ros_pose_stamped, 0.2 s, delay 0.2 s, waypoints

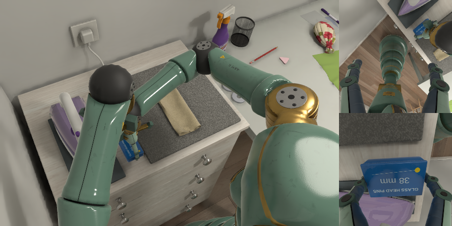R 388 -134 866, 0 0 -100, -71 71 0, 67, tips 0 -40 97, 0 38 97. L 358 -17 1108, 0 0 -100, 0 -100 0, 83, tips 0 50 96, 0 -49 97. Camera 216 251 1642, 10 -56 -82, -96 -27 6
right_pose: {position: {x: 0.3884, y: -0.1340, z: 0.8655}, orientation: {x: -0.384, y: 0.923, z: -0.001, w: 0.001}}
right_gripper: {position: 0.0667}
right_thumb: {thumb_x: 0.0000, thumb_y: -0.0399, thumb_z: 0.0969}
right_index: {index_x: 0.0000, index_y: 0.0378, index_z: 0.0972}
left_pose: {position: {x: 0.3576, y: -0.0168, z: 1.1078}, orientation: {x: -1.000, y: 0.000, z: 0.001, w: 0.001}}
left_gripper: {position: 0.0832}
left_thumb: {thumb_x: 0.0000, thumb_y: 0.0497, thumb_z: 0.0964}
left_index: {index_x: 0.0000, index_y: -0.0493, index_z: 0.0967}

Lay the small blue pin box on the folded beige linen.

right_pose: {position: {x: 0.3828, y: -0.1515, z: 0.8671}, orientation: {x: -0.384, y: 0.923, z: -0.001, w: 0.001}}
right_gripper: {position: 0.0520}
right_thumb: {thumb_x: 0.0000, thumb_y: -0.0239, thumb_z: 0.0972}
right_index: {index_x: 0.0000, index_y: 0.0138, index_z: 0.0956}
left_pose: {position: {x: 0.3575, y: -0.0170, z: 1.1078}, orientation: {x: -1.000, y: 0.000, z: 0.001, w: 0.001}}
